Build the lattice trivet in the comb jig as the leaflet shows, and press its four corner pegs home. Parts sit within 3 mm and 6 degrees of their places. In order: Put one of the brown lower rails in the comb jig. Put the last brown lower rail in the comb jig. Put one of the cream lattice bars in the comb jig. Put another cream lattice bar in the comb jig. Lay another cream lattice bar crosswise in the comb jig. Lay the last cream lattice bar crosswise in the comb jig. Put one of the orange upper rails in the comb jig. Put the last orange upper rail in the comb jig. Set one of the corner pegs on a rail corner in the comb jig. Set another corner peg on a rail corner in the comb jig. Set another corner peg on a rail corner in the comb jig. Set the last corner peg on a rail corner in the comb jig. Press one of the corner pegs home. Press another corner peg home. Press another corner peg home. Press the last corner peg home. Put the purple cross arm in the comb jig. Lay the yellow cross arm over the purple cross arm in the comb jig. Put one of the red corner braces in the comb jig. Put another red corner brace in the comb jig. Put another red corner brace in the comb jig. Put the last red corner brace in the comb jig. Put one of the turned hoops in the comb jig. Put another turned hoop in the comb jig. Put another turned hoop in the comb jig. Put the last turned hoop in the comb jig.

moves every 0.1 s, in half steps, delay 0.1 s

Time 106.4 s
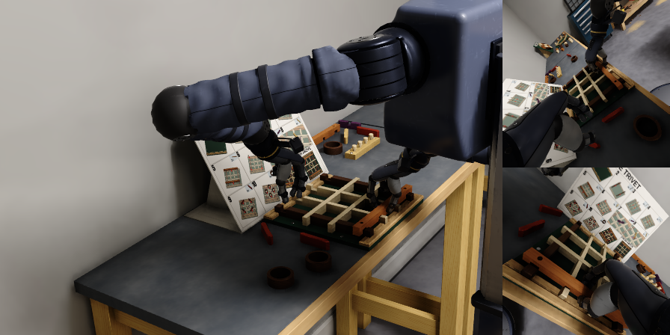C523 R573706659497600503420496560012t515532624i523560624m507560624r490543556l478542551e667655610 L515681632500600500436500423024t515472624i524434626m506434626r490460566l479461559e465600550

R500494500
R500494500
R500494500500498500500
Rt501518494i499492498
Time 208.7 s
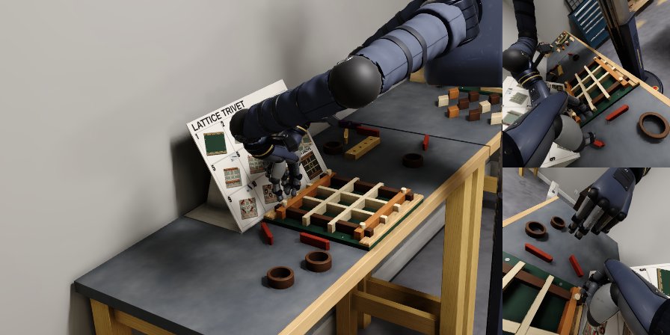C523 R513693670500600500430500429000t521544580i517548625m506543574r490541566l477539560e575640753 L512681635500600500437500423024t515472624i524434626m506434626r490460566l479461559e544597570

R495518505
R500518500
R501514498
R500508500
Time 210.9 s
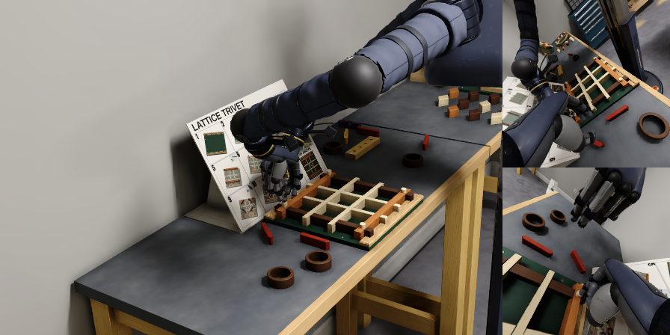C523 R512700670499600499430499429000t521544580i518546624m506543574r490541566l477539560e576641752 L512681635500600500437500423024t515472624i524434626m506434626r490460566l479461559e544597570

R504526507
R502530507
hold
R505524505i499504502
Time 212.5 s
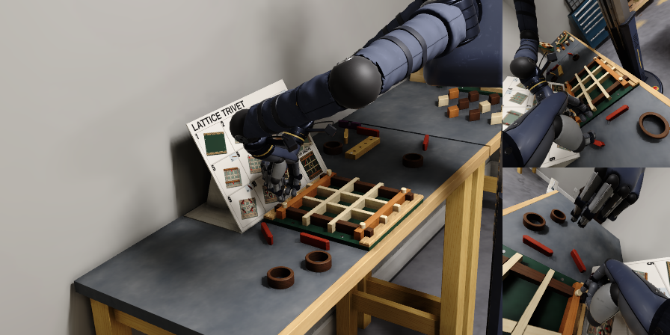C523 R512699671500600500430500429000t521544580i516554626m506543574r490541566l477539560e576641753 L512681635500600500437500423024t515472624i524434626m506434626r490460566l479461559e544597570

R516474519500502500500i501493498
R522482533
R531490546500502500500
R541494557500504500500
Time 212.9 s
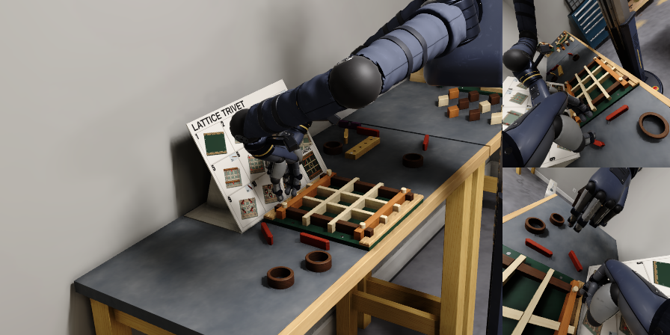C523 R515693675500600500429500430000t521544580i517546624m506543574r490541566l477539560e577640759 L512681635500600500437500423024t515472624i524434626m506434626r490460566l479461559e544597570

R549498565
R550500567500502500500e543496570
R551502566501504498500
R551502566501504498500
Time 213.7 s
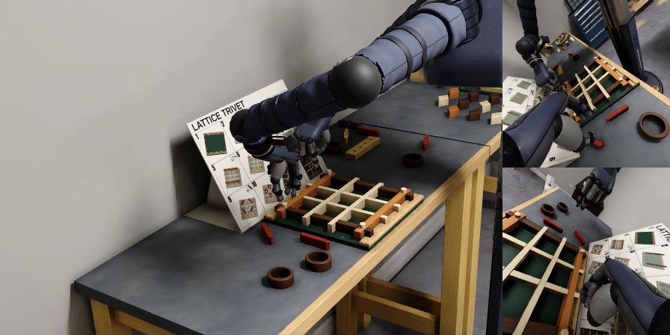C523 R535692702500600500425500434000t521544580i518546624m506543574r490541566l477539560e598639787 L512681635500600500437500423024t515472624i524434626m506434626r490460566l479461559e544597570

R538506552501504498500
R524512533
R512520516
R505520504
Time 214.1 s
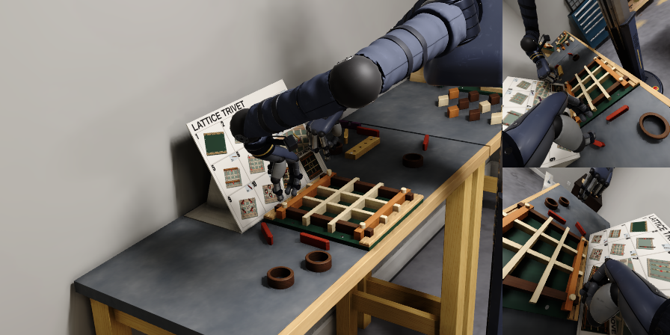C523 R544694715500600500424500436000t521544580i518546624m506543574r490541566l477539560e609636796 L512681635500600500437500423024t515472624i524434626m506434626r490460566l479461559e544597570

R502518501
R500514500
R500508500
R500504500
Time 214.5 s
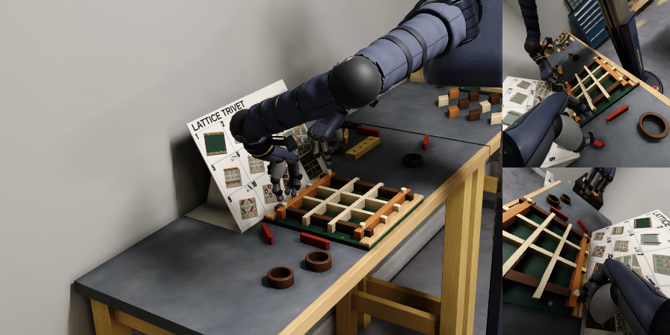C523 R545698716500600500424500435000t521544580i518546624m506543574r490541566l477539560e610637795 L512681635500600500437500423024t515472624i524434626m506434626r490460566l479461559e544597570

hold
hold
hold
R501502498
R501504498
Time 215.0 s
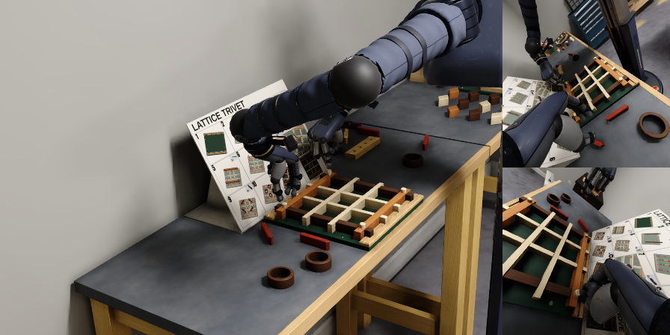C523 R545698716500600500424500435000t521544580i518546624m506543574r490541566l477539560e610637795 L512681635500600500437500423024t515472624i524434626m506434626r490460566l479461559e544597570

R502506499
R503506497
R501506498
R500508500
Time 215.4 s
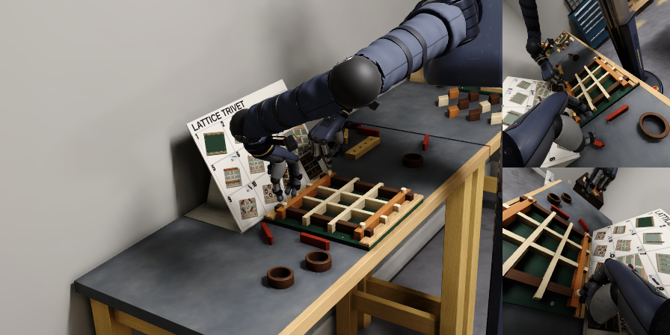C523 R545699715500600500424500435000t521544580i518546624m506543574r490541566l477539560e610638795 L512681635500600500437500423024t515472624i524434626m506434626r490460566l479461559e544597570

R500508500
R500506500
R502510501i500502501
R502512501
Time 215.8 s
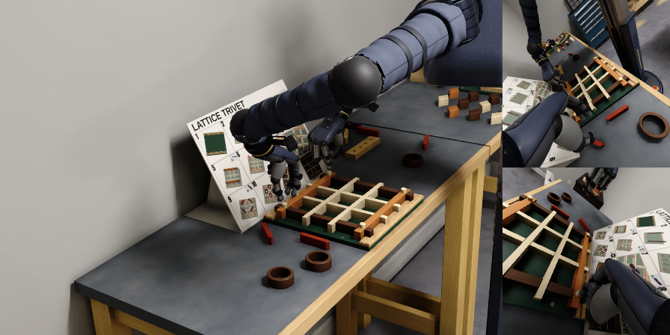C523 R545700715500600500424500435000t521544580i518545624m506543574r490541566l477539560e610638794 L512681635500600500437500423024t515472624i524434626m506434626r490460566l479461559e544597570

R501514502
R503516503i499504501
R505520504i499505502
R505520504
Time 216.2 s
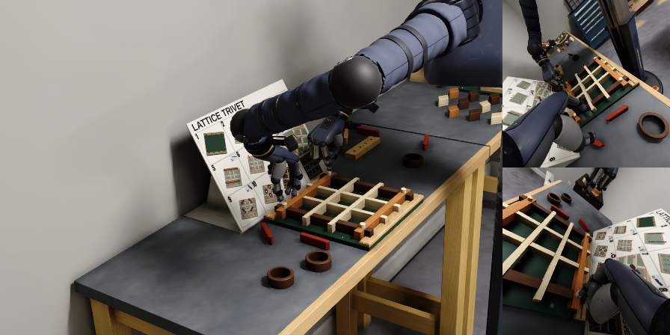C523 R545701714499600499424499435000t521544580i518544623m506543574r490541566l477539560e610639794 L512681635500600500437500423024t515472624i524434626m506434626r490460566l479461559e544597570

R503522505i499505502
R503524505
R505526505i499507502
Ri498509503
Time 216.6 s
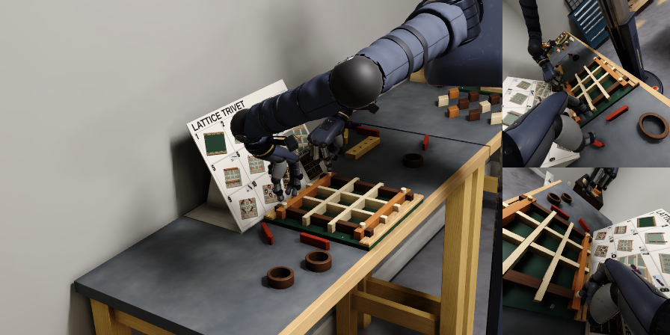C523 R545702714499600499424499435000t521544580i518543623m506543574r490541566l477539560e610639794 L512681635500600500437500423024t515472624i524434626m506434626r490460566l479461559e544597570

R507520506i498509503
R507520506
Ri498509503
Ri498510503
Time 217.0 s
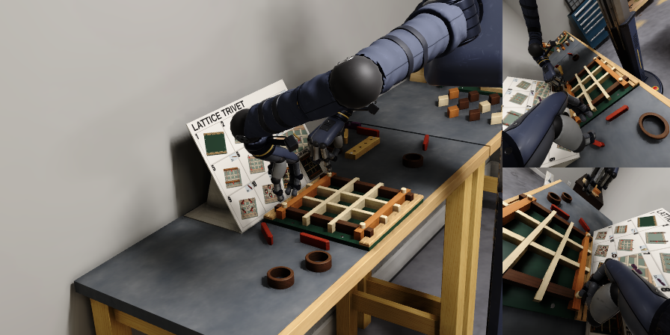C523 R544702714499600499424499435000t521544580i518543623m506543574r490541566l477539560e610639794 L513681635500600500437500423024t515472624i524434626m506434626r490460566l479461559e544597570

hold
Ri498511504
Ri498512504
R505518505
R505514505
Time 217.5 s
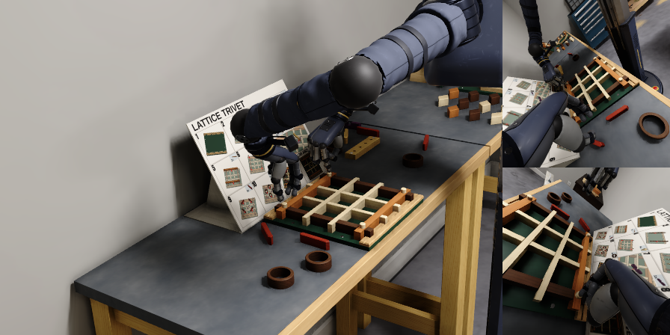C523 R544702714499600499424499435000t521544580i518544623m506543574r490541566l477539560e610639794 L512681635500600500437500423024t515472624i524434626m506434626r490460566l479461559e544597570

R505506505i498512504e499494504
R503498503i497513504
R499490502i498511503
R499482502i499506501
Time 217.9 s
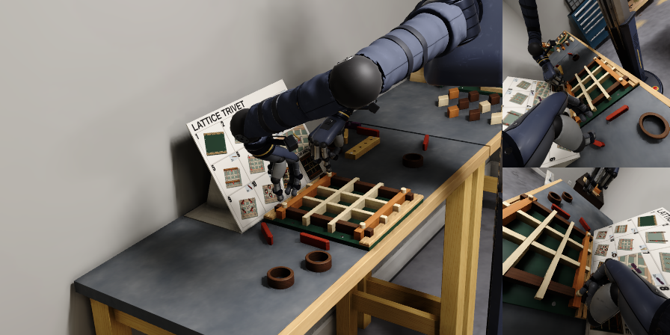C523 R545701715500600500424500435000t521544580i517551625m506543574r490541566l477539560e610638794 L512681635500600500437500423024t515472624i524434626m506434626r490460566l479461559e544597570

R500480500i501494499
R501484498i501491498
R500488500i501492498
R499492502
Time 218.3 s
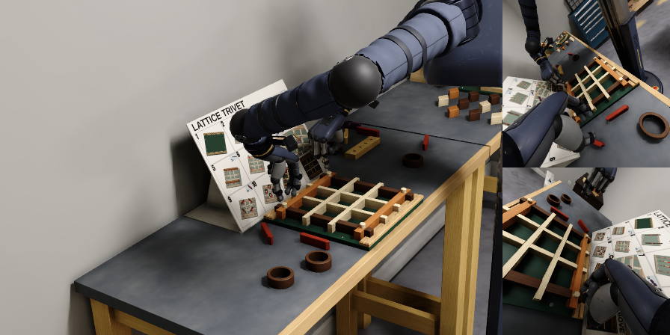C523 R545697715500600500424500435000t521544580i516553626m506543574r490541566l477539560e610637795 L512681635500600500437500423024t515472624i524434626m506434626r490460566l479461559e544597570

hold
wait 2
Rt500500502i500503501m500500501
Rt499498518i499517504m499501512
Rt497481538i501536504m499514534
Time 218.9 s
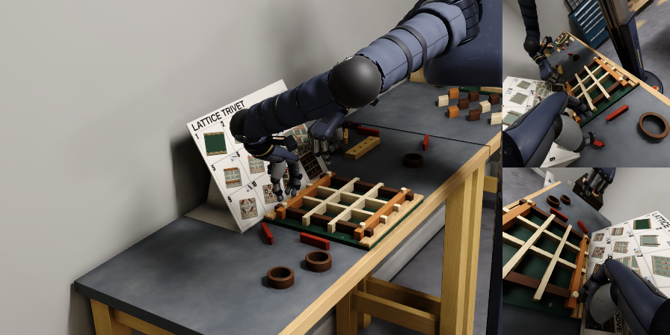C523 R545696715500600500424500435000t521544581i517549625m506543574r490541566l477539560e609637796 L512681635500600500437500423024t515472624i524434626m506434626r490460566l479461559e544597570

Rt495458541i502543501m499537547l501500500
Rt495448525i505536497m500557537
Rt497462508i503524496m501544518l501500500
Rt499481499i505514497m501529503
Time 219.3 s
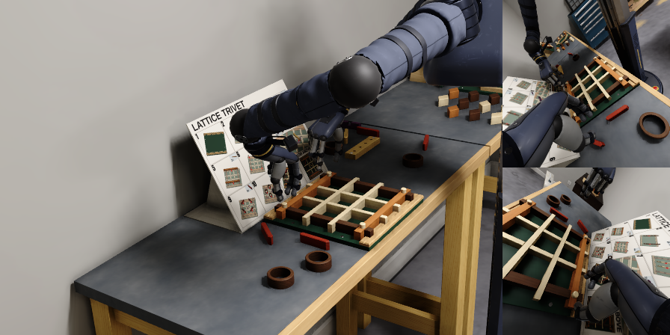C523 R545696715500600500424500435060t516509625i519592628m505576623r490541566l478539560e610637796 L512681635500600500437500423024t515472624i524434626m506434626r490460566l479461559e544597570

Rt500492498m501512499
hold
hold
Rt500499500m500501500
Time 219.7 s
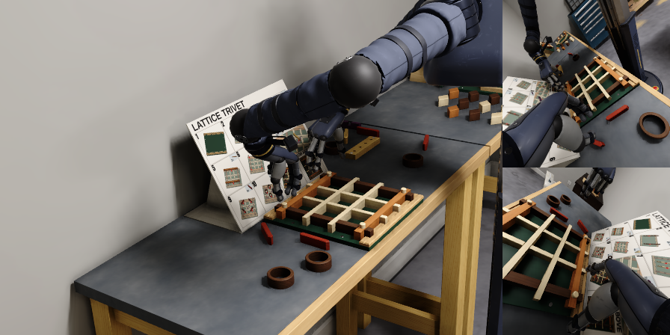C523 R545696715500600500424500435096t515489623i524604625m506605625r490541566l478539560e610637796 L512681635500600500437500423024t515472624i524434626m506434626r490460566l479461559e544597570

Rt500504501i500495500m500494500
Rt500512501i500488500m500487500
Rt500513501
Rt500512501i500494499m500487501
Ri500492499m500488500
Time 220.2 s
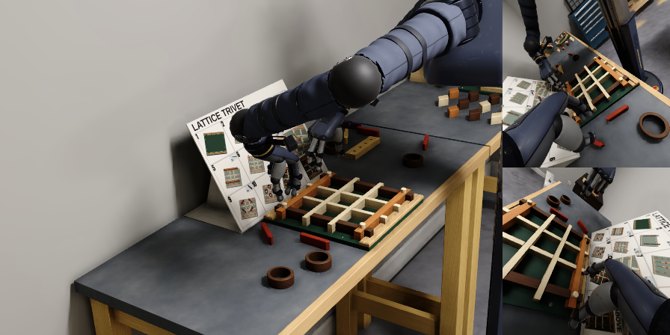C523 R545696715500600500424500435082t515497625i523592626m506595625r490541566l478539560e610637796 L512681635500600500437500423024t515472624i524434626m506434626r490460566l479461559e544597570

Rt500505498i500488500m500488500
Rt500509499i500489500m500488500
Rt500510500i500488500m500488500
Rt500512500i500488500m500488500
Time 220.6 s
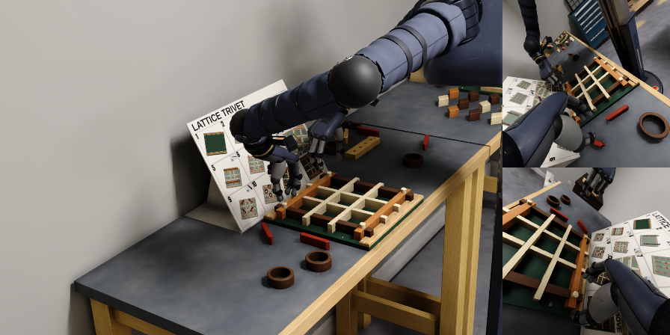C523 R545696715500600500424500435063t515505624i524583625m506582625r490541566l478539560e610637796 L512681635500600500437500423024t515472624i524434626m506434626r490460566l479461559e544597570

Rt500511500i500488500m500489500
Rt500510500i500495500m500495500
Rt500510500i500495500m500496500
Rt500503499i500497499m500497499
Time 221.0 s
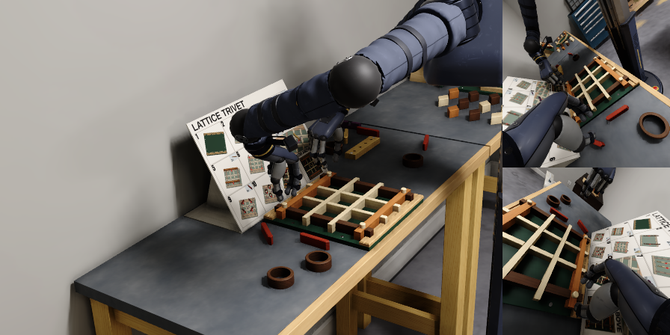C523 R545696715500600500424500435033t515520624i524569625m506567625r490541566l478539560e610637796 L512681635500600500437500423024t515472624i524434626m506434626r490460566l479461559e544597570

Rt501514497i499489498m500491497r500500498l501501498
Rt500502500i500499500m500499500r500499500l501500500
Rt501512498i499496499m500496499r500500498l500500499
Rt499497502i501504501m500505502r500500501l500500501
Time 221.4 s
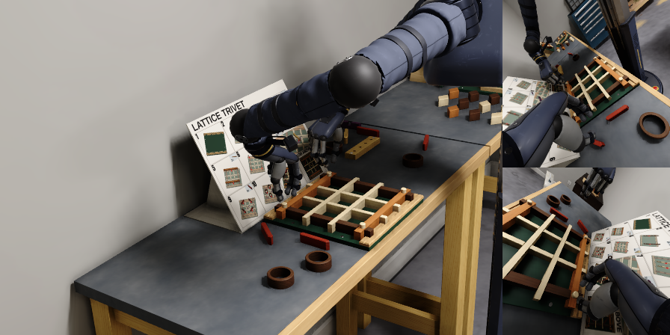C523 R545696715500600500424500435015t516531623i523561624m506561624r490540565l479539559e610637796 L512681635500600500437500423024t515472624i524434626m506434626r490460566l479461559e544597570

Rm500503501
hold
R502502499t500498500
R502504499
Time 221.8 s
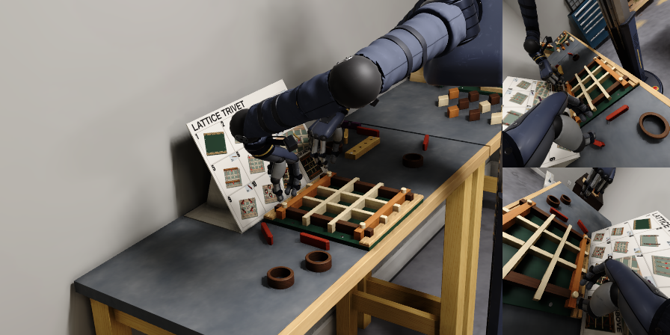C523 R545696715500600500424500435021t515529625i524565625m506565625r490540566l479539559e610637796 L512681635500600500437500423024t515472624i524434626m506434626r490460566l479461559e544597570

R501508498
R501514498
R501516496
R503514497
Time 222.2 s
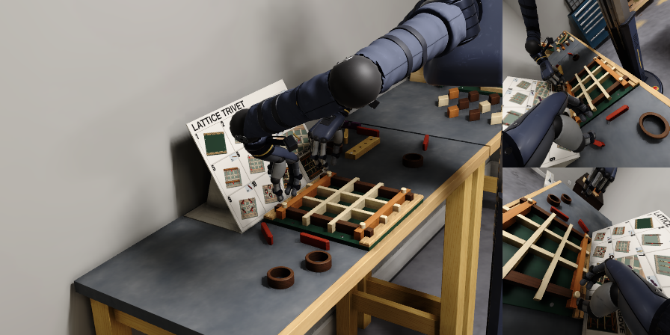C523 R545698715500600500424500435022t515528624i524565625m506565625r490540566l479539560e610637795 L512681635500600500437500423024t515472624i524434626m506434626r490460566l479461559e544597570

R502514499
R500516500
R500514500
R502512501
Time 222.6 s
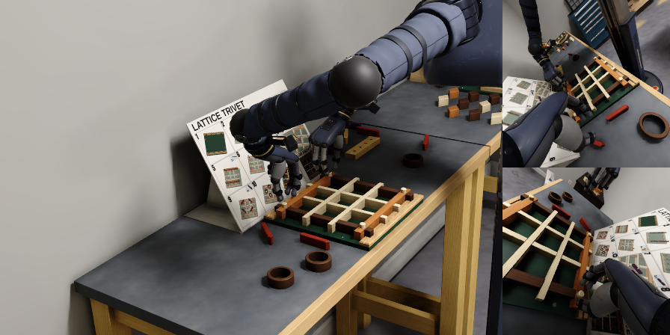C523 R545701714500600500424500435022t515528624i524565625m506565625r490540566l479539560e610639794 L512681635500600500437500423024t515472624i524434626m506434626r490460566l479461559e544597570

R502508501
R500504500
hold
hold
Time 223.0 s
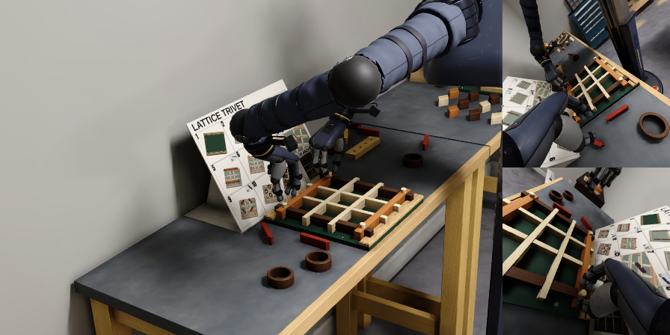C523 R545704714500600500424500435022t515528624i524565625m506565625r490540566l479539560e611640793 L512681635500600500437500423024t515472624i524434626m506434626r490460566l479461559e544597570

hold
R500500500t500505500i500495500m500495500
hold
Rt500505500i500495500m500495500
Rt500504500i500495500m500495500
Ri500498500m500499500
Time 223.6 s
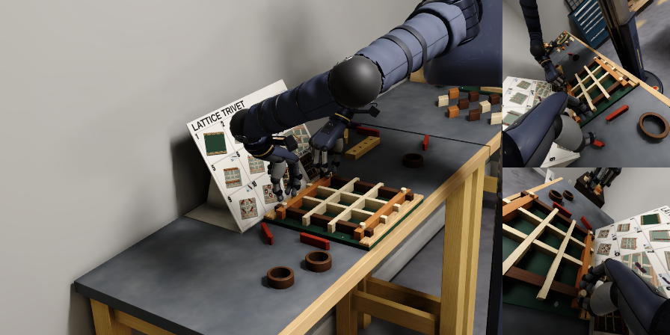C523 R545704714500600500424500435013t515532624i524561625m506561625r490540566l479539560e611640793 L512681635500600500437500423024t515472624i524434626m506434626r490460566l479461559e544597570

Rt501514496i499494498m500494497r500500498l500500499
Rt502517494i498493497m500493496r500500497l500500497
Ri498495498m500494497l501500497
Rt501515494i499495498m499492497r500500497
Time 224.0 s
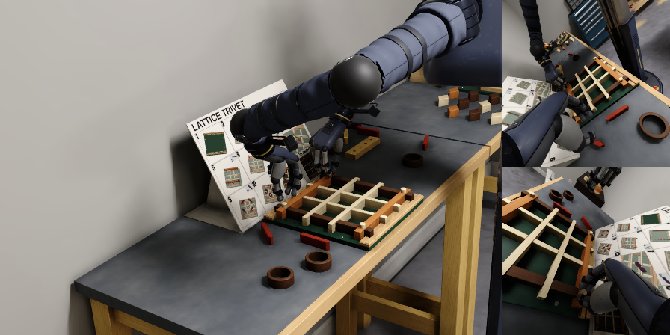C523 R546704714500600500424500435005t516536624i523556624m506558624r490540565l478539558e611639793 L512681635500600500437500423024t515472624i524434626m506434626r490460566l479461559e544597570

Rt501516494i499494498r500500497l501501498
Rl501500498
Rr500500497l500500498
Rl500500498
Rt501515495r500501497l500500498
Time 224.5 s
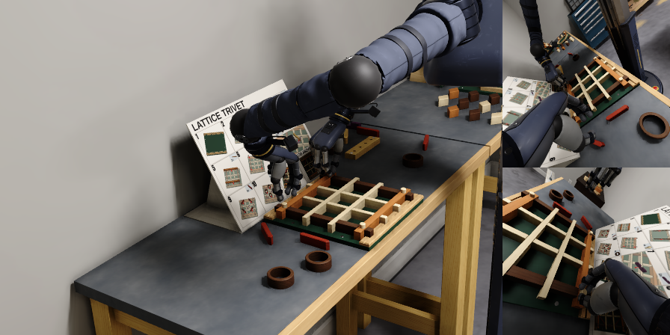C523 R546704714500600500424500435004t515536624i523555624m505557624r490540561l479540555e611640793 L512681635500600500437500423024t515472624i524434626m506434626r490460566l479461559e544597570

Rt501514495i499496498m500494497l500501498
Ri499496499r500501498l500501498
R498498499t500513496i499497499m500495498r499501498
R500496500l500501499
Rt500512496r499501499l500501499
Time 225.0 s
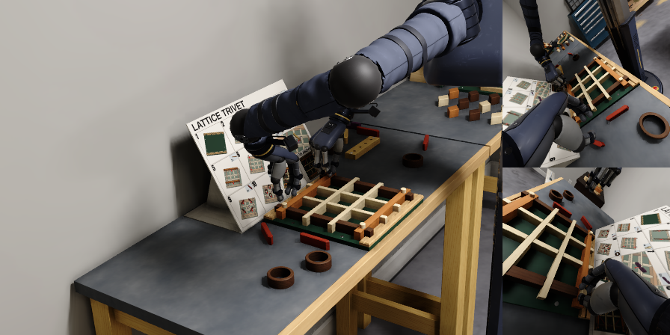C523 R546704714500600500424500435005t515536624i523555624m505557624r490541557l479541552e611640793 L512681635500600500437500423024t515472624i524434626m506434626r490460566l479461559e544597570

R498496499t500511496i500497499r500501499
Rt500510497
Rm501495498
Rt500509497i500498499m501496498r500501500
Rm500496498
hold
R501498498t499508497
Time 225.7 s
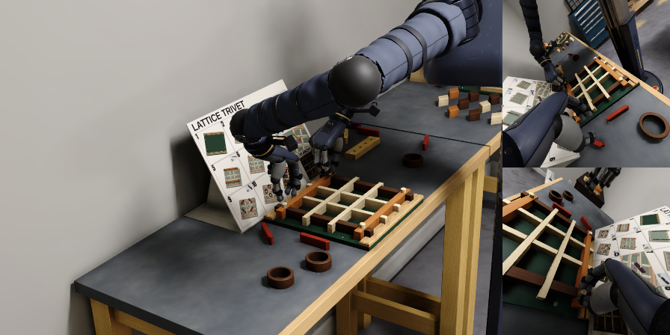C523 R545703714500600500424500435005t515535624i524555624m506557625r490543556l478542551e611639793 L512681635500600500437500423024t515472624i524434626m506434626r490460566l479461559e544597570

Rt499509497
Rt500510497
R500502500t500512497m500495498
Rt500512496i499497499
R500502500
Rt500511496i499498499
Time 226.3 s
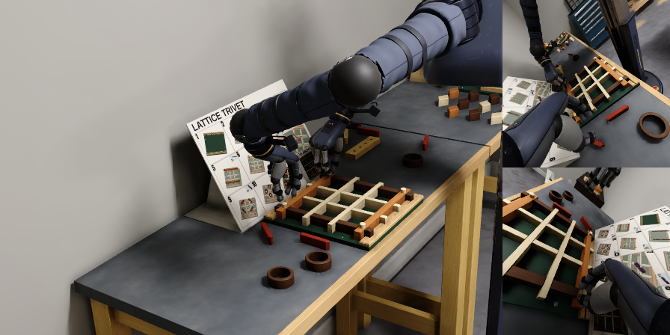C523 R546703714500600500424500435005t515536624i524555624m506557625r490543556l478542551e611639793 L512681635500600500437500423024t515472624i524434626m506434626r490460566l479461559e544597570

R500502500t500510497
Rt500509497
Ri500498500
Rt500510497
Rt500507498m500496499
Rt500502499i500500499m500499499
Rt500499500i500501499m500501500
Rt500498500i500503500m500502500
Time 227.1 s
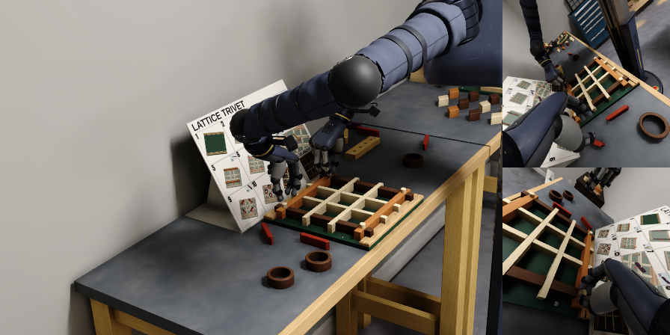C523 R546704714500600500424500435006t515535624i524555624m506558625r490543556l478542551e611639793 L512681635500600500437500423024t515472624i524434626m506434626r490460566l479461559e544597570

Rt500497500i500504500m500504500
Rt500496500i500505501m500506500
Rt500495500i500506501m500506500r500500503l500499501
Ri500505501r500498506l501498505
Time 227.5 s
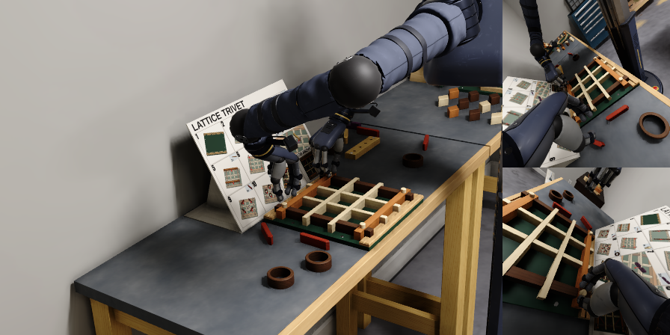C523 R546704714500600500424500435015t515531624i524560624m506563625r490543556l478542551e611639793 L512681635500600500437500423024t515472624i524434626m506434626r490460566l479461559e544597570

R500500500i500504500r500499504l500498504
Ri500502500r500498506l501499506
Ri500502500
R500496500r500498503l501500504
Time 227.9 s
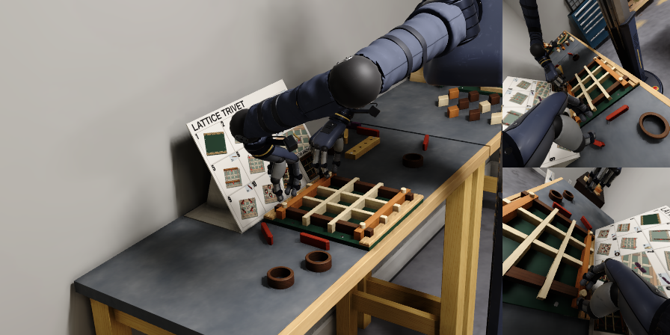C523 R545704714500600500424500435022t515528624i524565625m506565625r490541563l479539557e611640793 L512681635500600500437500423024t515472624i524434626m506434626r490460566l479461559e544597570

R500490500r500500502l500500502
R500482500
R500478500r500500501
R496476493
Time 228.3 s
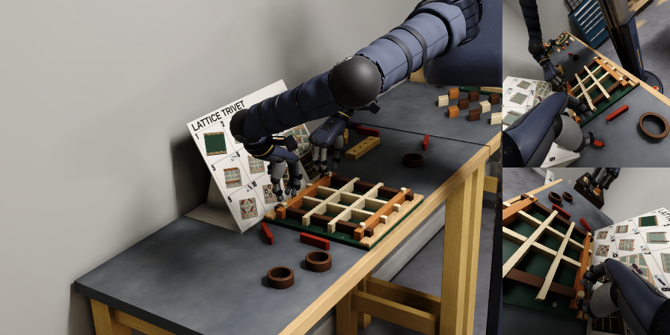C523 R545701714500600500424500435022t515528624i524566625m506565625r490540565l479539559e610639794 L512681635500600500437500423024t515472624i524434626m506434626r490460566l479461559e544597570

R486478482
R472486465
R462492450
R454496440
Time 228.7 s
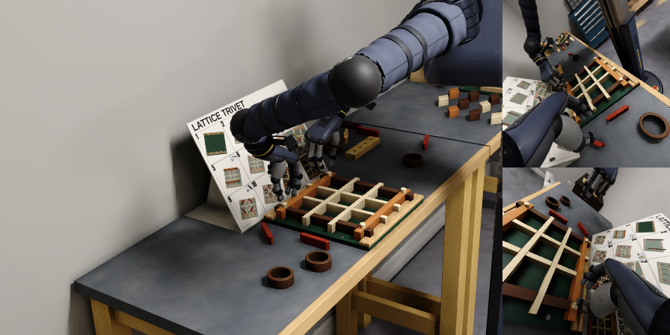C523 R541697709500600500424500435022t515528624i524566625m506565625r490540566l479539559e606639791 L512681635500600500437500423024t515472624i524434626m506434626r490460566l479461559e544597570

R451498437e442514447
R449496434e441510443
R449498434e446508438
R449500434e451506437
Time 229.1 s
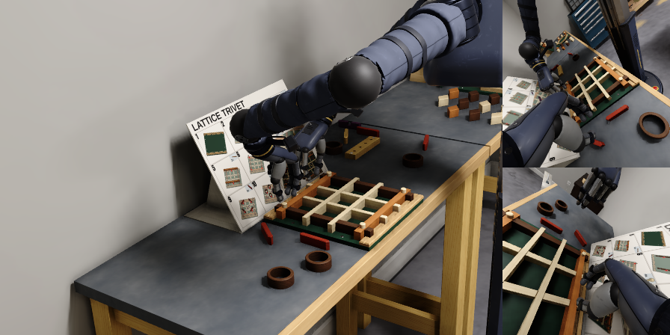C523 R530696694500600500424500435022t515528624i524566625m506565625r490540566l479539559e594643779 L512681635500600500437500423024t515472624i524434626m506434626r490460566l479461559e544597570

R451500435
R451500435
R451500435
R456500440
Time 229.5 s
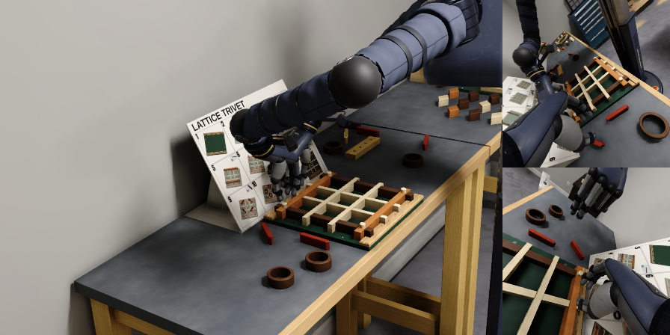C523 R519697680501600500424501435022t515528624i524566625m506565625r490540566l479539559e583644764 L512681635500600500437500423024t515472624i524434626m506434626r490460566l479461559e544597570

R464502451
R477512469
R491520487
R499524498
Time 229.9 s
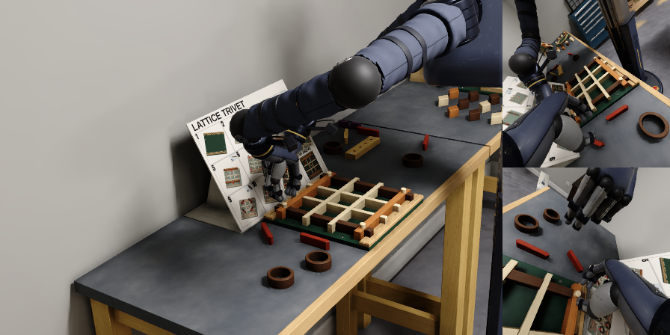C523 R512699670501600500424501435022t515528624i524566625m506565625r490540566l479539559e577643752 L512681635500600500437500423024t515472624i524434626m506434626r490460566l479461559e544597570

R500522500
R502518501
R502512501
R500508500
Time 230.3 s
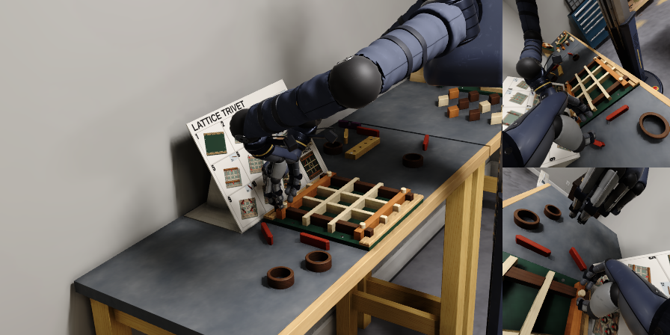C523 R512703670500600500424500435022t515528624i524566625m506565625r490540566l479539559e578644750 L512681635500600500437500423024t515472624i524434626m506434626r490460566l479461559e544597570

R500504500
hold
hold
hold
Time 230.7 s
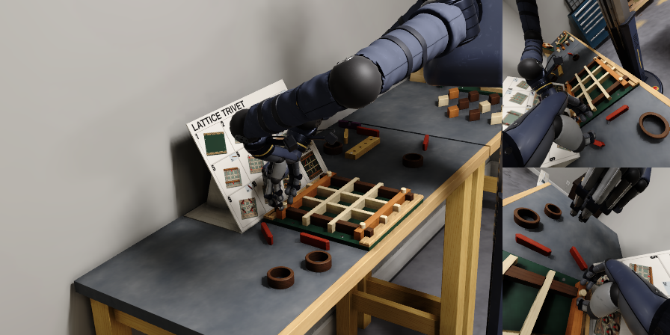C523 R512704670500600500424500435022t515528624i524566625m506565625r490540566l479539559e578644749 L512681635500600500437500423024t515472624i524434626m506434626r490460566l479461559e544597570

Rt500504500i500496500m500495500
hold
Rt500504500i500496500
Rt500504500i500496500m500495500
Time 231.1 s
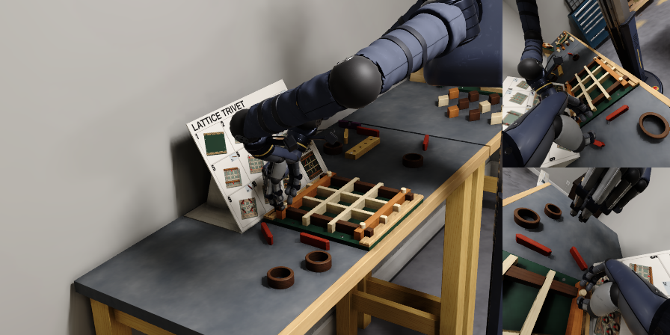C523 R512704670500600500424500435016t515531624i524563625m506561625r490540566l479539559e578644749 L512681635500600500437500423024t515472624i524434626m506434626r490460566l479461559e544597570

R500502500t500504500i500496500
Rt500504500i500496500
Rt500504499i500499500m500498499
R500502500t501513496i499496498m500494497r500500498l500500498
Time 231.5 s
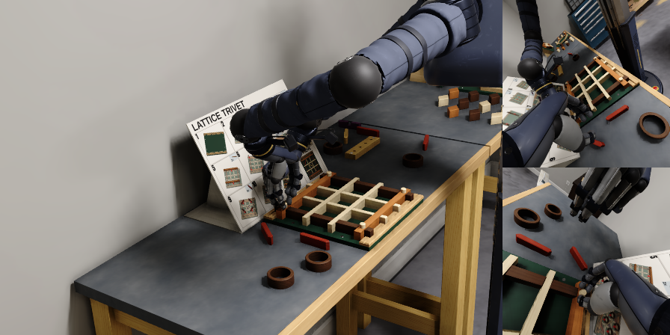C523 R512704670500600500424500435009t515533625i524558625m506558625r490540566l479539559e578644749 L512681635500600500437500423024t515472624i524434626m506434626r490460566l479461559e544597570

Rt502520492i498492496m500491495r500500497
Rt501515495i499494498m500492497l501500497
Rt501516494m499492496r500500497
Rt502518493i499494498m499490495r500500497l501501498
Rl500500498
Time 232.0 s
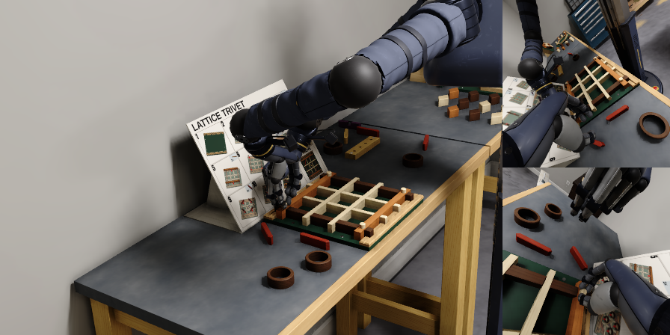C523 R513704670500600500424500435005t515536624i523556624m507557625r490540563l479539557e578644750 L512681635500600500437500423024t515472624i524434626m506434626r490460566l479461559e544597570

Rt502517494m500491496r500500497l500500498
Rt501516494l500500498
Ri499495498r500501497l500501498
R500498500t501515495l500501498
Rt501514496i499496499m499492497l500501498
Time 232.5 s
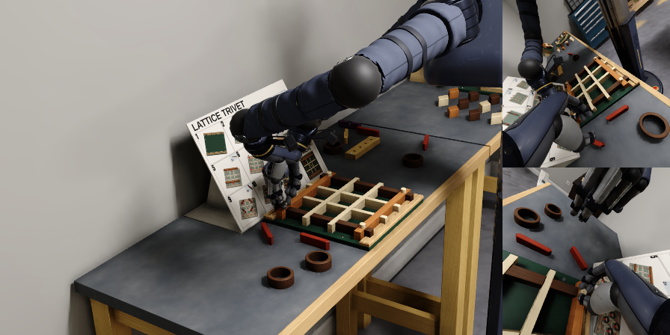C523 R512704670500600500424500435005t515536624i523556624m507557625r490540558l479540553e578644750 L512681635500600500437500423024t515472624i524434626m506434626r490460566l479461559e544597570

R500496500t501513496r500501499
Rl500501499
Rt501511496i499496499m499493497r499501499l500501499
R500498500t500510497i500497499m500494498r499501499
Rt500508497i500498499m500495498
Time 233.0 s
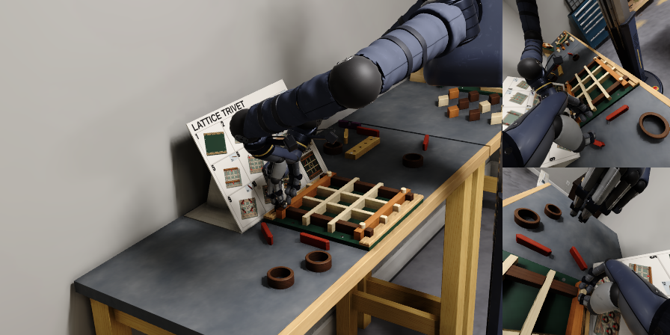C523 R513703670500600500424500435005t515536624i523556625m506557625r490542556l478542551e578644750 L512681635500600500437500423024t515472624i524434626m506434626r490460566l479461559e544597570

Rt500507498r500501499
Rt500506498i499499500m500496498
Rm499495498
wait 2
R500500500
R500502500
R500502500
